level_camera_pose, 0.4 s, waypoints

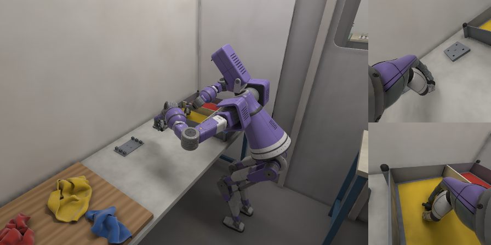R -16 939 1622, -40 91 -8, -20 0 98, 21, tips 15 22 124, 15 71 125, 6 43 74, -10 40 66. L -167 829 1284, 1 100 0, 79 -1 -61, 11, tips 15 -34 124, 21 -60 125, 4 -59 126, -13 -54 122. Base. Camera 1760, -1 52 85, 100 2 0
R496735655460591492480500598021t500500500i500500500m500500500r500500500 L458707571501600500579499439011t500500500i500500500m500500500r500500500 B500500500

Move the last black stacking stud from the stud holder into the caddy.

R496735655460591492480500598013t500505500i500496500r500500501 L458707571501600499579499439000t501482494i500511496m501507497
